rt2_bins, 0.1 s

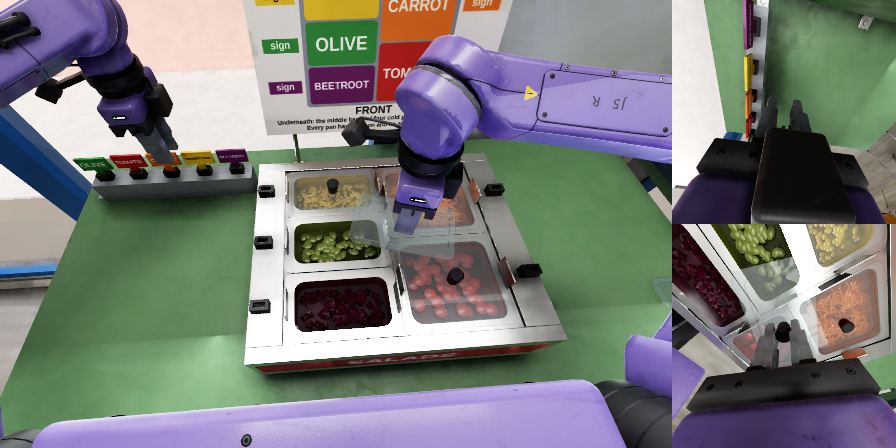R 364 -127 968, 0 -1 -100, 95 -31 0, 21. L 527 258 973, 1 0 -100, -100 0 -1, 21. Base. Head -4 58. Camera 119 -5 1356, 53 -4 -85, -7 -100 0

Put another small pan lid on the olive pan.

0 130 145 128 128 128 141 254 128 128 128 128 128 128 198 128 128 128 128 128
